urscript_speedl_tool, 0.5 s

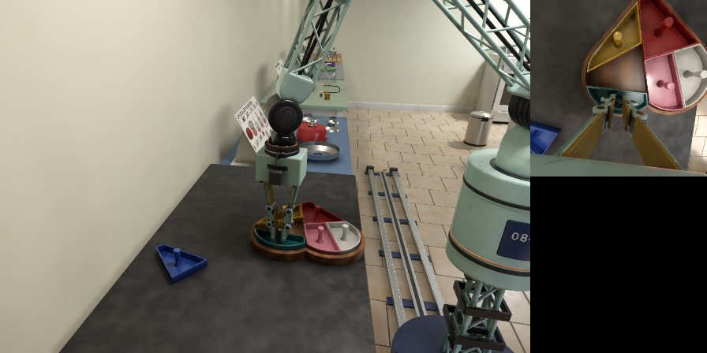R 48 574 893, 0 100 0, 95 0 -31, 16. Base. Camera 646, 1 42 91, 100 -1 0

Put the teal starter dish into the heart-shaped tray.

speedl(in_tool([0.001, -0.001, 0.009, 0.00, 0.00, 0.00]), a=5)
rq_move(254)
set_base([0.000, 0.000, 0.000])
